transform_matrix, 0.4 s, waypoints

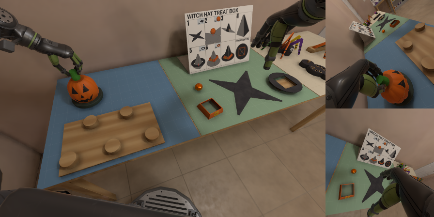R 511 -217 296, 0 0 -100, 100 0 0, 96, tips 15 -12 123, 21 106 124, 4 106 125, -13 107 122, -28 104 102. L 509 453 155, 0 0 -100, -52 85 0, 22, tips 15 -29 124, 21 -67 126, 3 -64 126, -13 -59 122, -28 -61 109. Base. Camera 97 12 514, 61 9 -79, 15 -99 0
right matrix: 0.000 1.000 -0.002 0.511 1.000 0.000 -0.001 -0.217 -0.001 -0.002 -1.000 0.296; gripper: 0.096; thumb: 0.015 -0.012 0.123; index: 0.021 0.106 0.124; middle: 0.004 0.106 0.125; ring: -0.013 0.107 0.122; little: -0.028 0.104 0.102
left matrix: -0.853 -0.523 -0.003 0.509 -0.523 0.853 0.003 0.453 0.001 0.004 -1.000 0.155; gripper: 0.022; thumb: 0.015 -0.029 0.124; index: 0.021 -0.067 0.126; middle: 0.003 -0.064 0.126; ring: -0.013 -0.059 0.122; little: -0.028 -0.061 0.109
base: 0.000 0.000 0.000

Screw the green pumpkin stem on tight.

right matrix: -0.001 1.000 -0.002 0.512 1.000 0.001 0.000 -0.217 0.000 -0.002 -1.000 0.296
left matrix: -0.998 -0.066 -0.003 0.510 -0.066 0.998 -0.003 0.452 0.003 -0.003 -1.000 0.155; gripper: 0.007; thumb: 0.014 -0.035 0.123; index: 0.020 -0.061 0.124; middle: 0.004 -0.060 0.124
base: 0.000 0.000 0.001
